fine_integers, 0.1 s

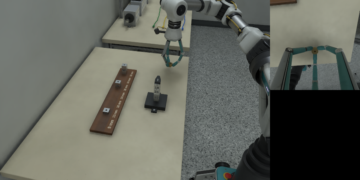R 479 -310 43, 0 0 -100, -56 -83 0, 19, tips 0 -15 199, 13 8 199, -15 9 199. Base. Camera 433 732 667, 17 -77 -61, -98 -22 0
47939,-31026,4293,30015,-9253,46,1867,0,-1480,19874,1312,756,19890,-1487,877,19934,0,0,0

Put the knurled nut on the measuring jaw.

48499,-27234,6756,30801,-6200,28,372,0,-503,19564,38,25,19444,-101,17,19458,-13,5,-4
